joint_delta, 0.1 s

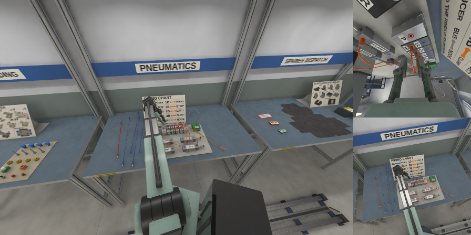R joints 60 89 137 137 -29 -105 117, 293 -634 136, -55 1 -84, -1 -100 0, 24. Torso joints 712. Base. Camera -22 88 852, 20 -74 -65, -96 -27 0

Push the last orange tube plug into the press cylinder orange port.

R533535472472536575333500 B500500500
